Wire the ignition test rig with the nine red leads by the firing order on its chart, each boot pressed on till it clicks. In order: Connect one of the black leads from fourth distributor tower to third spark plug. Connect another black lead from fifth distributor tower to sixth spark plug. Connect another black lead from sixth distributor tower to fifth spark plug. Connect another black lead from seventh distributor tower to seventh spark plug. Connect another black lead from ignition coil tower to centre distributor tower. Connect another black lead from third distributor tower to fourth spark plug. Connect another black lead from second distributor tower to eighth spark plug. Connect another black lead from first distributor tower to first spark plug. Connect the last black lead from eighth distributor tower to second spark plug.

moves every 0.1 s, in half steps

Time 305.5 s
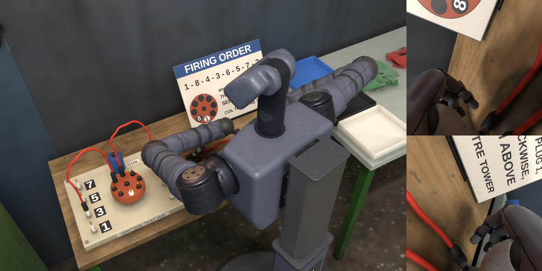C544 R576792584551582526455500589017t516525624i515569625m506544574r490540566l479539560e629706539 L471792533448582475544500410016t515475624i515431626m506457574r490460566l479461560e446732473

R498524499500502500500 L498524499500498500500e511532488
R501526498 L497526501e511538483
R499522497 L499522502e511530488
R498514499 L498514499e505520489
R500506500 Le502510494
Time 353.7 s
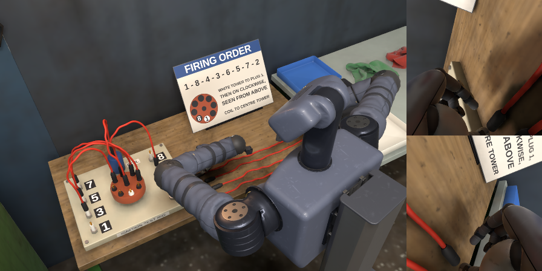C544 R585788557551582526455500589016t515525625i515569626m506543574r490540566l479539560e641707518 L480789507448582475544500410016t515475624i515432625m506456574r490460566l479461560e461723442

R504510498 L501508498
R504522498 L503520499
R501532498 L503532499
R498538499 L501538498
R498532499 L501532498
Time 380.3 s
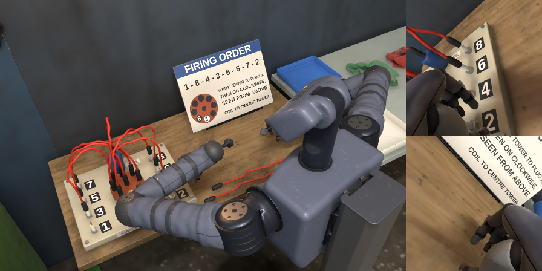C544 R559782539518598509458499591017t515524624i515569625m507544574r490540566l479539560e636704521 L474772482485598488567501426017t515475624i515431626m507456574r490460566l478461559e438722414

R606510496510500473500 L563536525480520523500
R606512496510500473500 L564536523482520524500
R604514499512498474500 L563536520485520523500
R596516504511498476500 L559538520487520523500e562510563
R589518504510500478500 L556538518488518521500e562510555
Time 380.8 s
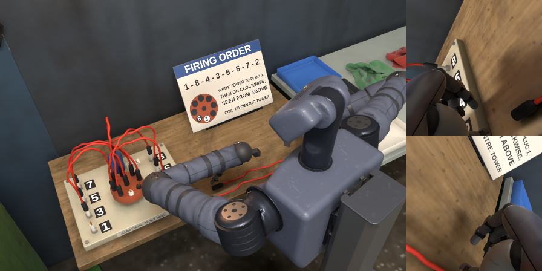C544 R588785539540589520456500590017t515524624i515569625m507544574r490540566l479539560e651704511 L490782488461589477552501414017t515475624i515431626m507456574r490460566l478461559e454726435

R574518504509500479500 L544534517491514518500e555510544
R558518503508500484500 L533530515491512513500
R539518502505500489500 L524526511494508508500
R526514500502500494500 L516524506498506506500
R512508501 L506514502
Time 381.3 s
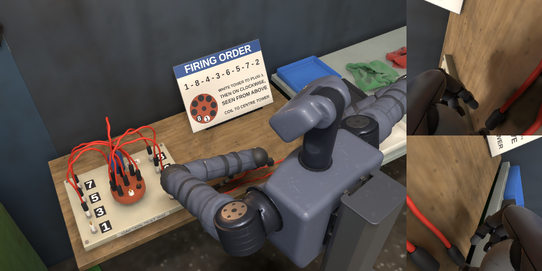C544 R603790540551582525456500590017t515524624i515569625m507544574r490540566l479539560e656703506 L498790491448582476543501410017t515475624i515431626m507456574r490460566l478461559e465728443

R503504499501500498500 L503504499
hold
hold
hold
R500498500
hold
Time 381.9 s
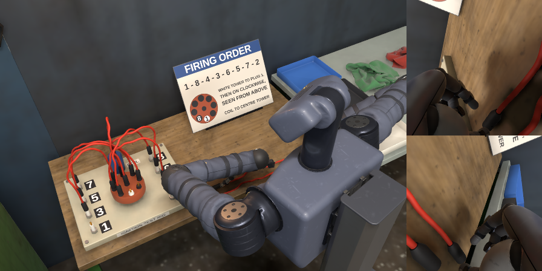C544 R603790540552582525456500590017t515524624i515569625m507544574r490540566l479539560e656703506 L498790491448582476543501409017t515475624i515431626m507456574r490460566l478461559e465729443

L498502499
hold
hold
hold
R499508502 L501508498
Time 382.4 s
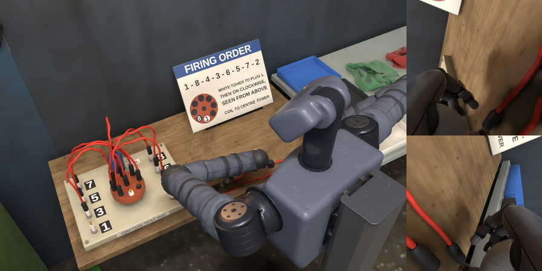C544 R603790540552582525456500590017t515524624i515569625m507544574r490540566l479539560e656703506 L498791491448582476543501410017t515475624i515431626m507456574r490460566l478461559e465729442

R498518503 L499516497
R498526503500502500500 L499524497
R499528502 L498528496
R500524500 L499522497
R498514499 L498514499
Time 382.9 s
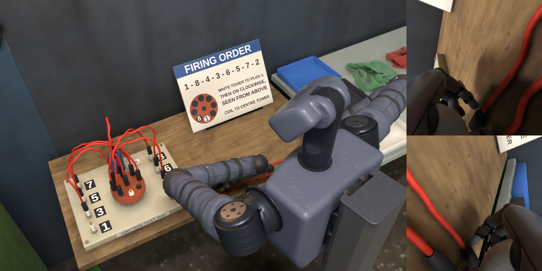C544 R603797541552582525457500590017t515524624i515569625m507544574r490540566l479539560e652706510 L498797490448582476543501410017t515475624i515431626m507456574r490460566l478461559e466732441

R500506500
hold
hold
R501500498t500504500i500498500 L501500498t500496500i500505500
R502500497i500497500 L502502497t500495500i500506500
Rt500504500 Lt500495500i500506500
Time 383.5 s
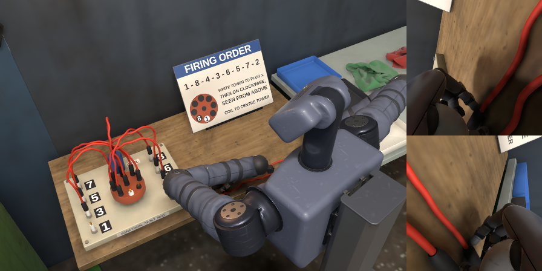C544 R603797540552582525457500590014t515527624i515567625m507544574r490540566l479539560e652706510 L498797490448582476543501410013t514473624i515434626m507456574r490460566l478461559e466733441

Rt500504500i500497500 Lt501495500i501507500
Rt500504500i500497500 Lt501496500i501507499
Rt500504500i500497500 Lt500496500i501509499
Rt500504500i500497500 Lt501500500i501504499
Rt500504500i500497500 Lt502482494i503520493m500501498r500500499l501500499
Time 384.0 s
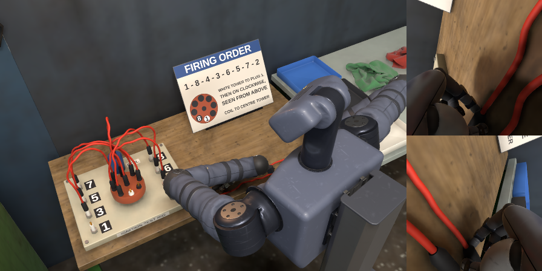C544 R603797540552582525457500590007t514532624i515563625m507544574r490540566l479539560e652706510 L498797490448582476543501410007t515469625i515439626m507456574r490460566l478461559e466733441

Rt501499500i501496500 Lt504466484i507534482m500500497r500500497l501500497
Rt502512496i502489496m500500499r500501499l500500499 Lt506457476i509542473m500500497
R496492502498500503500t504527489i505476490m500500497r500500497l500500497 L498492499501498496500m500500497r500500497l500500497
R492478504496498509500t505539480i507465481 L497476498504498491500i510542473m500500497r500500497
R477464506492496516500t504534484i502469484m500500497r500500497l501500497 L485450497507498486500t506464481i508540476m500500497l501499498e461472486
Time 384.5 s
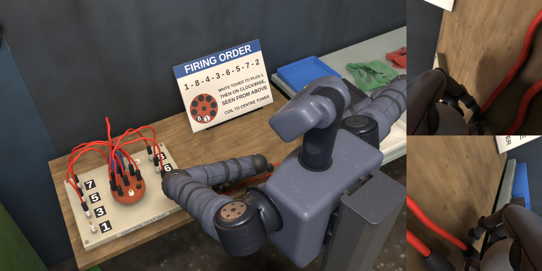C544 R602795541549584524457500590001t512536623i523560625m507544571r491540563l479539558e654705508 L498795490451584477543501410002t514465623i516440626m507456570r490460562l479461555e464732440

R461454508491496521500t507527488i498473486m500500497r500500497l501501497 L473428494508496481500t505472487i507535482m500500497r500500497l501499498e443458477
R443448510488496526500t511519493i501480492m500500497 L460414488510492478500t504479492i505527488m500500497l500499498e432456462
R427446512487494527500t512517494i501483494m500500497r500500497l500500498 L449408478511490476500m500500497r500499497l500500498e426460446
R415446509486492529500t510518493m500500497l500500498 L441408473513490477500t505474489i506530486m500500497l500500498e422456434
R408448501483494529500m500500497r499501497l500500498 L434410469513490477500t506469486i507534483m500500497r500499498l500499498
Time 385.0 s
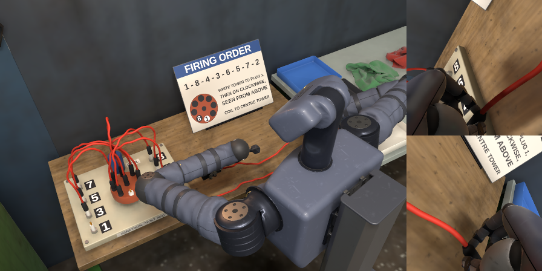C544 R585782543527595515452500588003t516535624i515562625m507544567r491540559l479539554e657701505 L487773486470594484549501413004t514467624i516441626m507456565r490460558l479460552e446720428

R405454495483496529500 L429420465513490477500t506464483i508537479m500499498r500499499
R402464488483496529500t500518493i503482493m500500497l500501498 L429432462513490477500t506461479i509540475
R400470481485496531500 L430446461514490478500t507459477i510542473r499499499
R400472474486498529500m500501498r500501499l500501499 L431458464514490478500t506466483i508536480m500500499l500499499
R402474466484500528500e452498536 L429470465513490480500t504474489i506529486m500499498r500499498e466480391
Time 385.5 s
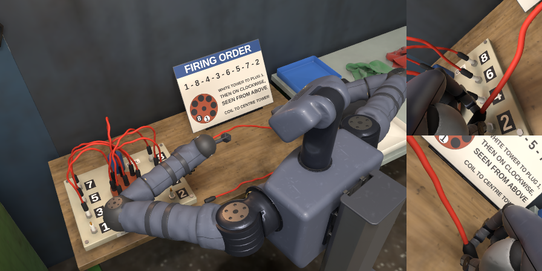C544 R557772538500600501449500586003t518535624i515562625m507544563r490541557l478541551e648702514 L469755476492600495558501418003t515466624i516441626m507455563r490458556l478458551e430714401

R403478462484500528500 L428476464513492480500t503481493i504522491r500499499
R404480456484502528500t499517494i503481493r500502499l500501500 L431484464515492481500r500498499
R404480449484502528500 L433490463515492481500t503480493m500501501r500499500
R409480445485502526500t499518493i503480492 L436498462514492483500
R416484442485504526500t500518493e442514526 L437506465514492483500
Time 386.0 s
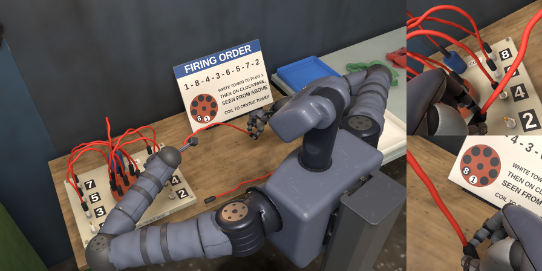C544 R530766525475596486451500587004t516535624i515562625m507545562r490543556l478542551e633704523 L451752467509599508564501423005t515468624i516441626m507455562r490457555l478457550e427710371

R419488441487506527500t501519493i504480492e438516524 L436508467515494484500
R416490442487506527500t501518494i503481493 L436506467517494482500
R413490440488506526500 L436508467515492481500
R411494436488506526500 L438512466515492484500
R411494436488508526500t502518493e411542511 L437512468515494484500
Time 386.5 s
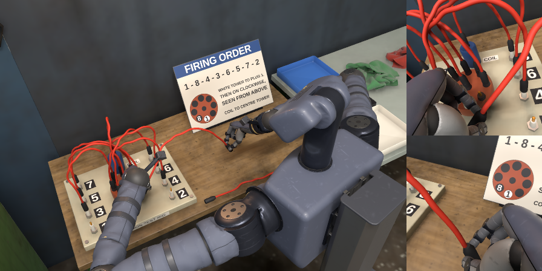C544 R506763508452585477456500590004t515535624i515562625m507545562r490543556l478542551e614712528 L434754459524594523569501427005t515468624i516441626m507455562r490457555l478457550e432706348

R411490439489510524500 L436512470515494484500
R408488444490510522500 L435508471515492484500
R404490446491512521500t502519493e393548487 L433504470515492484500
R403488448494514520500t502518493e387542478 L434500473517492485500
R403488448495514518500t502519493i504480492e388540469 L432496476517492485500
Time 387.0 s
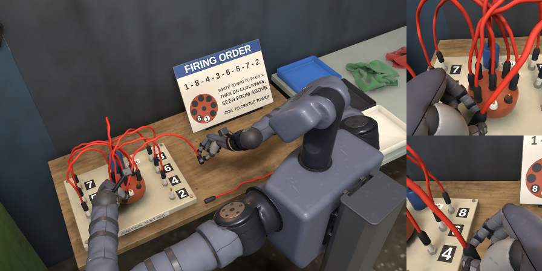C544 R479760493434571476465500594004t515535624i515562625m507545562r490543556l478542551e586724526 L417755451536585539573500432005t515468624i516441626m507455562r490457555l478457550e437703338

R403488448496514514500t502521492i504478491e388536459 L432492479517492485500
R404486446497516512500t502519493i504480492e387530449 L434488480517490485500
R405484444497516512500t503523491i504476490e390522441 L435494479519490486500
R405486444498514511500t503528488i504472487e395514438 L434504476519492486500
R402490449499512509500t504532485i506469484e401508432 L437516475518492488500
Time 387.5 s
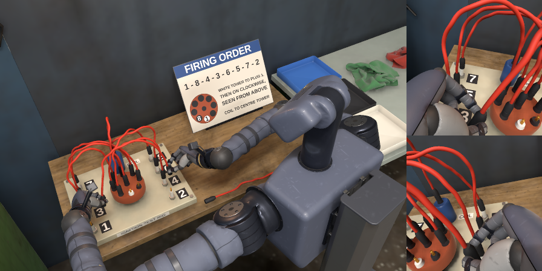C544 R452756478423562483479500598003t515535624i516561625m507545562r490543556l478542551e556731512 L399754446543572555579500439005t515468624i516441626m507455562r490457555l478457550e437703337

R396492458500510507500t505536481i507465480e409502428 L443522477518492488500
R400498470498506506500t506539478i507462477e424498430 L454530479515494488500
R408506480499504504500i508462477e438498435 L463536483513494492500
R424514488501504503500t507539478e449496442 L474538488511494495500
R438518492e459496449 L487542491508496496500
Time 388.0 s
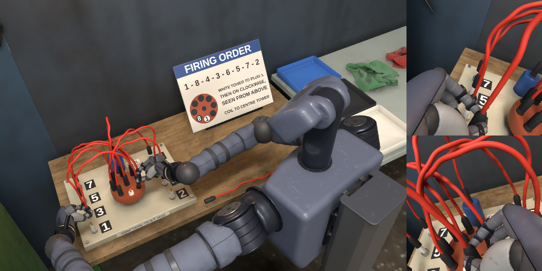C544 R426757470419558488485500599002t514536623i516561625m507545562r490543556l478542551e536731494 L387762441545560567583501444005t515468624i516441626m507455562r490457555l478457550e436708340

R456520497e474500463 L494538498505498496500
R476524501e488504478 L497534501e501530510
R491518503t507538479 L499520502
Rt506531484i506468483l500500499
Rt505524490i505475489m500501498r499501498l500501498 L502498501
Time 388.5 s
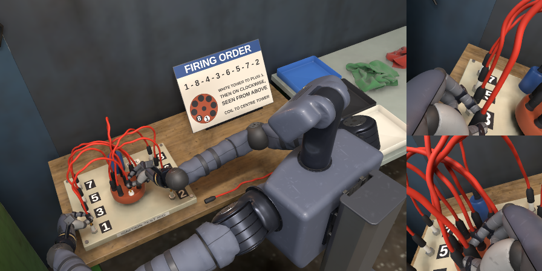C544 R419761469419558488485500599003t514536624i516561625m507545562r490543556l478542551e532731488 L385769441545557568583501444005t515468624i516441626m507455562r490457555l478457550e436714342

Rt504517494i503482493m500501499l500501499
Rr500500499
Rt503518493m500499501r500500501l501499501
R502500501
hold
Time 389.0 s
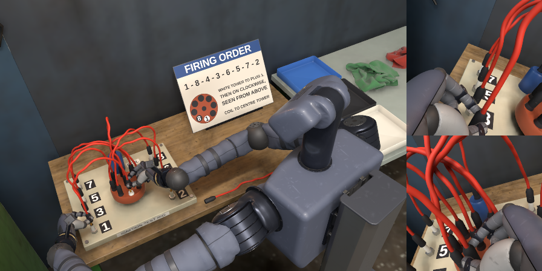C544 R419761470419558488485500599004t515534624i516561625m507545562r490544555l478542550e532731488 L385769441545557568583501444005t515468624i516441626m507455562r490457555l478457550e436714342

hold
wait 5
R497506501498500499500 L498502499t504479492l500501501
R496514502 L496506499502500501500
R497518501 L496512499
R498518499 L497516501e501520506
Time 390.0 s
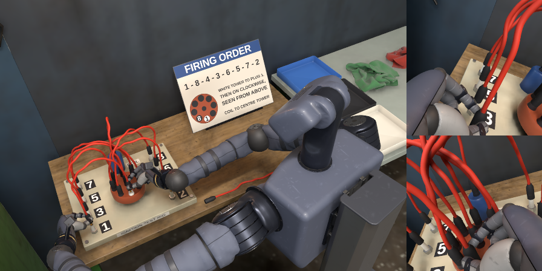C544 R419764470420558488485500599004t515534624i516561625m507545562r490544555l478542550e532732487 L385771440545557569583502444005t517467624i516441626m507455562r490457555l478458551e436715343

R499516497 L500518500e502518504
R502518497 L504520498e504518501
R502520497 L504520498e504518501
R501526498t503523491i503478491 L504526498t502475490i505526488e506522502
R498528499499500497500t503527489i504474488e506522484 L503530499t502471488i506530485
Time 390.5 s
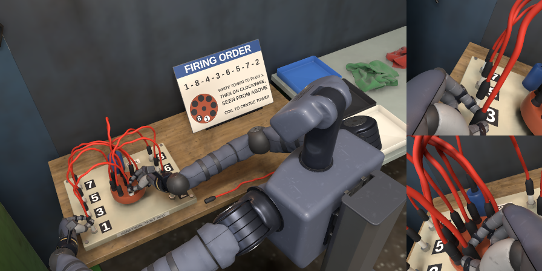C544 R419768470419557488485500599003t516535624i516561625m507545562r490544555l478542550e533734486 L385774440544557569583503445004t518467624i516441626m507455562r490457555l478458551e437720344

R498532499t503530486i505470485e507528483 L503534499t502467485i507534482
R497530498t504534483i507466482 L503532499t503463482i508537479
Rt504538479i508463479 L503528499t503460478i509540475
R496520499t504539477i508462477 L502522501t503459477i509542473e507512497
R496510499 L502514501e506508494
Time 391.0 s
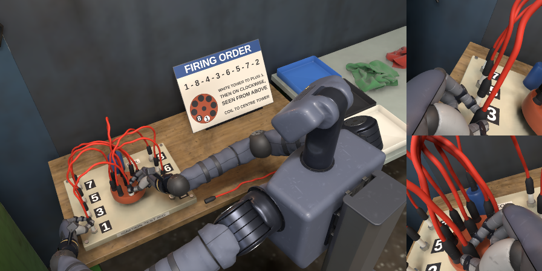C544 R419769470419557488485499599002t518536623i516562625m507545562r490544555l478542550e533737484 L385775440544557570583503445003t518466624i516440626m507455562r490457555l478458551e438723344

R496504499 L502508501e503502495
R496502499 L502504501e503500495
R497502501
hold
hold
Rt502521491i504478491 L500506500t502478492i504525490
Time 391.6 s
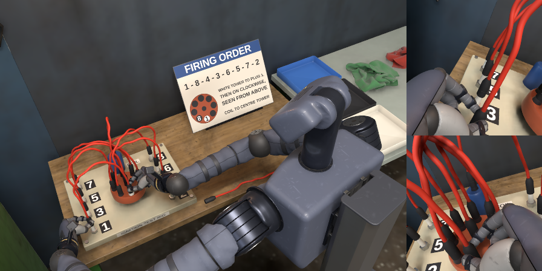C544 R419768470420558488485500599002t516536623i516562624m507545562r490544555l478542550e533736485 L385775440544557569583502445003t517466624i516440626m507455562r490457555l478458551e438723343

R502502501t501500500i500499500 L499504497t501500500i500501500
R511496502t500499500i500502500 L497498491t500501500i500498500e503502495
R526490505499500497500t500498500i500503500 L494490484497500501500t499502499i499497499e504500491
R547480512500502493500t500497500i500503500 L497478476495502504500t499503499i499497499e504486483
R568476516502502489500t499492500i499505500m500499503r500499502l500499501 L506468473492502504500t499507500i499493500m500500502r500501502l500500501e505474474
